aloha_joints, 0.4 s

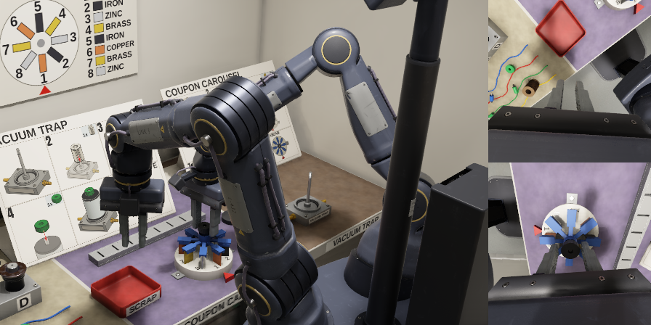R joints -28 46 12 95 -30 56 -40, 415 43 100, 0 0 -100, 99 13 0, 39. L joints 4 0 1 115 -22 66 -38, 346 286 202, 0 0 -100, -71 -71 0, 20. Torso joints 505. Base. Camera -566 938 930, 62 -64 -45, -70 -71 5
[0.073, 0.003, 0.026, 2.002, -0.388, 1.147, -0.669, 0.18, -0.491, 0.797, 0.202, 1.663, -0.517, 0.983, -0.702, 0.36, 0.505, 0.000, 0.000, 0.000]

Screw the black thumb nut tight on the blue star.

[0.073, 0.003, 0.026, 2.002, -0.388, 1.147, -0.668, 0.18, -0.351, 0.829, 0.404, 1.664, -0.675, 1.047, -1.486, 0.36, 0.505, 0.000, 0.000, 0.000]
